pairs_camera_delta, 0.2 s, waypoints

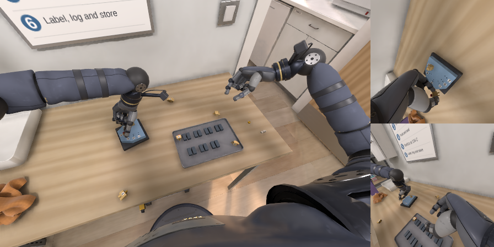R 162 -101 501, -62 74 24, -60 -65 46, 11, tips 15 28 124, 15 66 126, 7 44 74, -10 40 66, -21 39 60. L -226 34 556, -23 96 16, 48 25 -84, 4, tips 16 -34 124, 16 -60 125, 7 -45 63, -10 -43 56, -22 -41 51. Base. Camera 549, 0 -58 -81

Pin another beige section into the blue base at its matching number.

R: position x=+0 y=+0 z=+0 grip=-1 thumb thumb_x=+0 thumb_y=+1 thumb_z=+0 index index_x=+0 index_y=+0 index_z=+0 middle middle_x=+0 middle_y=+0 middle_z=+0 ring ring_x=+0 ring_y=+0 ring_z=+0 little little_x=+0 little_y=+0 little_z=+0 | L: position x=-3 y=-23 z=+12 rotation rx=+9.5 ry=-10.3 rz=+3.6 grip=-4 thumb thumb_x=+0 thumb_y=-5 thumb_z=-1 index index_x=+1 index_y=+5 index_z=-1 middle middle_x=+0 middle_y=+1 middle_z=+2 ring ring_x=+0 ring_y=+1 ring_z=+1 little little_x=+1 little_y=+0 little_z=+1 | base forward=+0 left=+0 turn_left=+0.0
